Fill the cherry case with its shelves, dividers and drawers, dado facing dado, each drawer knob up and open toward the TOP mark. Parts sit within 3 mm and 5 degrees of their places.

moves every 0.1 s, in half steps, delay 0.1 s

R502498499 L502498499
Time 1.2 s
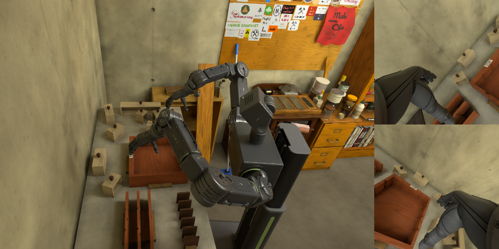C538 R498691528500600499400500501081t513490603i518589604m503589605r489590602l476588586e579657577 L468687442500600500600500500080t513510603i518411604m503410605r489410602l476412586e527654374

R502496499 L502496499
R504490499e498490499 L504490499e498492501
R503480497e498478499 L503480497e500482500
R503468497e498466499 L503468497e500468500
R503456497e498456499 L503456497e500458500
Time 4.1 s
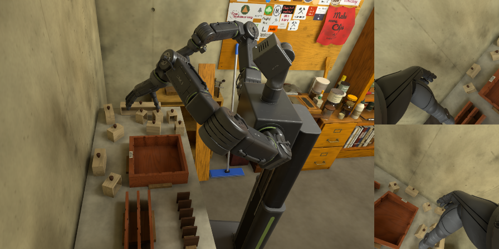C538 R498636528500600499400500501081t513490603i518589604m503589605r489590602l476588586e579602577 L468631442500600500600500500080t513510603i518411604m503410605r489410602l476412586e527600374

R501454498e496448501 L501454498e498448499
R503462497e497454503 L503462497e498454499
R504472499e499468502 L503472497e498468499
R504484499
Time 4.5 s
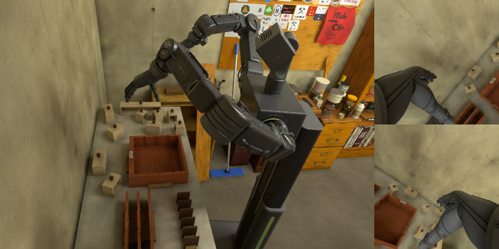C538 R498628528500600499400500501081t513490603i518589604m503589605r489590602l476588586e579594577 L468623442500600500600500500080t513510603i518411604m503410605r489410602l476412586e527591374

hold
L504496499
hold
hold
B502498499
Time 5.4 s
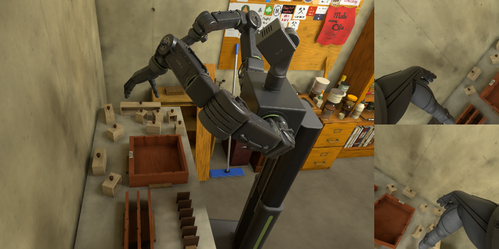C538 R498625530499600500400499502081t513490603i518589604m503589605r489590602l476588586e578591580 L466621445500600501600500498080t513510603i518411604m503410605r489410602l476412586e523590379

B537456472
B540451470
B542450469
B541451469
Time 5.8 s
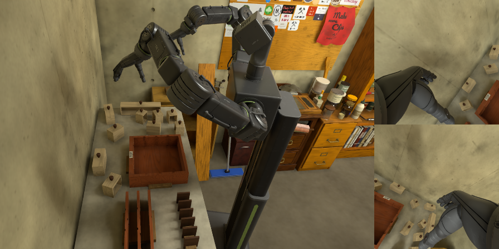C538 R486627562500600499401500511081t513490603i518589604m503589605r489590602l476588586e571592605 L447622480501600500599499490080t513510603i518411604m503410605r489410602l476412586e497590410

B539453470
L508496491 B534458474
B528466479
B521475484
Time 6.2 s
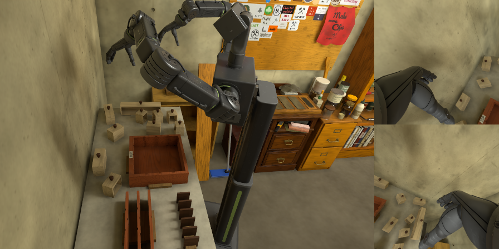C538 R481626587500600499402500518081t513490603i518589604m503589605r489590602l476588586e569592621 L436622508501600500598499482080t513510603i518411604m503410605r489410602l476412586e483589430

B513485490
hold
hold
hold
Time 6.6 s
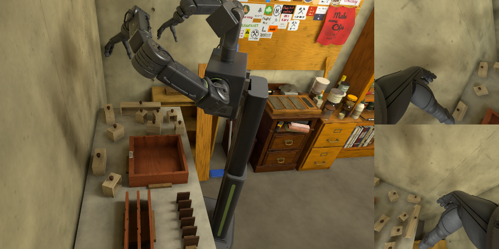C538 R479626598500600499402500521081t513490603i518589604m503589605r489590602l476588586e569591629 L432622521501600499598499479080t513510603i518411604m503410605r489410602l476412586e476589440

hold
hold
hold
hold
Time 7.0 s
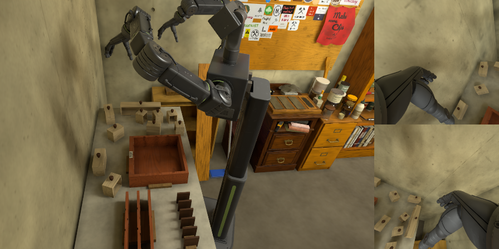C538 R479626596499600499402500521081t513490603i518589604m503589605r489590602l476588586e568592629 L432621518500600500598500479080t513510603i518411604m503410605r489410602l476412586e476589441

hold
hold
hold
hold
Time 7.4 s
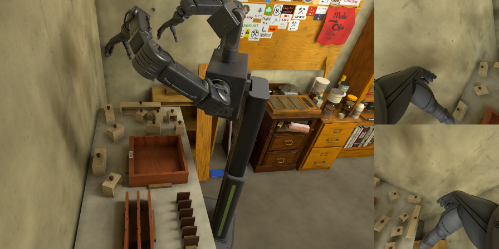C538 R479626598500600499402500521081t513490603i518589604m503589605r489590602l476588586e568592629 L432622520500600500598499479080t513510603i518411604m503410605r489410602l476412586e476589441

hold
hold
hold
Li501500500r500513501l500504502
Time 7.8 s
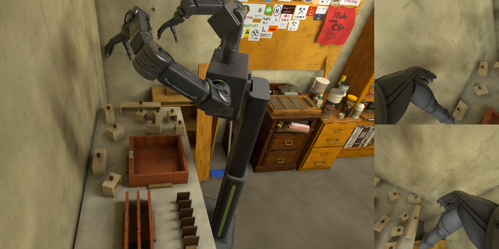C538 R479626597500600499402500521081t513490603i518589604m503589605r489590602l476588586e568592629 L432622519500600500598499479080t513510603i518411604m503410605r489410602l476412586e476589441

Li502500500m501500500r500537494l502524506
Lm502500500r502553471l505549493
Lr502540456l506550469
Lr502519464l504528462
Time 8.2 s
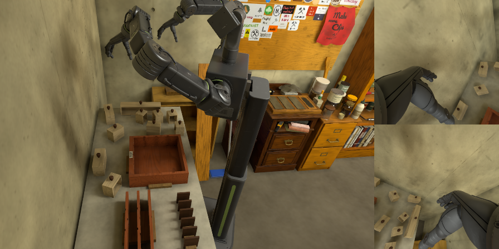C538 R479626597500600499402500521081t513490603i518589604m503589605r489590602l476588586e568592629 L432622519500600500598500479080t513510603i519411604m504410605r489448595l478439591e476589441

Ll501507471
Lr500500497l500500490
Lr500499496l501500496
hold
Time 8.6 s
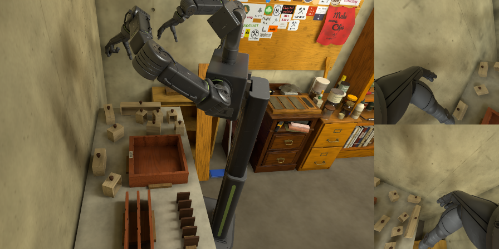C538 R479626597500600499402500521081t513490603i518589604m503589605r489590602l476588586e568592629 L432622520500600500598499479080t513511603i520411604m505410605r491467559l482468552e476589441

Ri501500500r500487501l500496502
Ri502500500m501500500r500463494l502476506 Lr500500499
Rm502500500r502447471l505451493
Rr502459456l506450469
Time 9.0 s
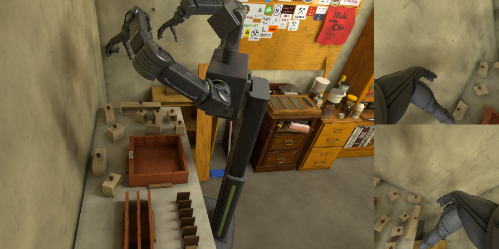C538 R479626597500600499402500521081t513490603i519589604m504589605r489574603l477580589e568592629 L432622519500600500598500479080t513511603i520411604m505410605r492466556l483468551e476589441

Rr502483463l504472462
Rr501497483l501493474
Rl500501489
Rr500500498
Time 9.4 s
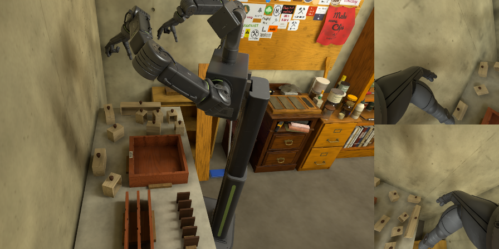C538 R479626597500600499402500521081t513489603i520589604m505589605r492534559l482532555e568592629 L432622520500600500598499479080t513511603i520411604m505410605r492466556l483468550e476589441

Rr500500497l500500497 L504500499
Rl500500498 L506504505500504500500
L508510512501510498500e487516506
Rr500500499 L511518524501516498500e478526509
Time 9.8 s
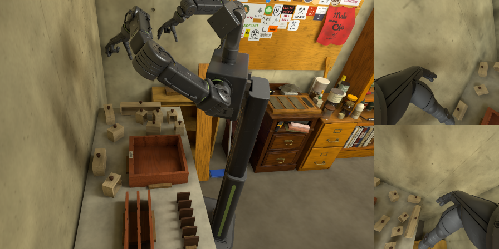C538 R479626597500600499402500521081t513489603i520589604m505589605r492533556l482532551e568592629 L432622520500600500598499479080t513511603i520411604m505410605r492466556l483468550e475589441

L515526535503522495500e471538513
L520534544505528494500e463548517
L524540551507532494500e459562517
L529542556511536495500e455576518
